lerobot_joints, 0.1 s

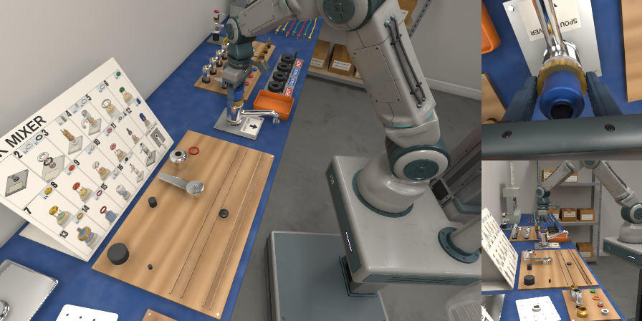R joints 12 37 -35 98 26 53 149, 476 -322 103, 0 0 -100, 47 89 0, 54. Torso joints 531. Camera 499 431 641, -6 -66 -75, -100 -1 9
{"j1.pos": 12.3, "j2.pos": 36.7, "j3.pos": -35.5, "j4.pos": 98.5, "j5.pos": 25.9, "j6.pos": 53.1, "j7.pos": 149.5, "grip.pos": 49, "t1.pos": 530.9}

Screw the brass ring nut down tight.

{"j1.pos": 12.4, "j2.pos": 36.9, "j3.pos": -35.4, "j4.pos": 98.3, "j5.pos": 26.0, "j6.pos": 53.2, "j7.pos": 149.4, "grip.pos": 46, "t1.pos": 531.1}
